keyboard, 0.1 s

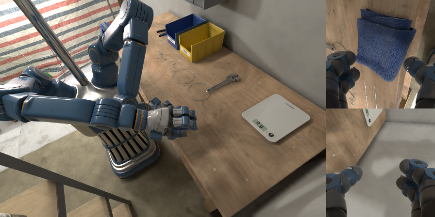R 6 402 225, 91 41 -2, 41 -91 -2, 50, tips 0 -37 116, 15 35 117, -15 36 117. L -75 579 384, 54 81 23, -68 58 -44, 65, tips 0 45 116, 15 -44 117, -15 -43 117. Camera 642, -12 80 59, 99 14 0

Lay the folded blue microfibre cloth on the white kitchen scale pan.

L> a2 f6 i2 e2 l2 x1
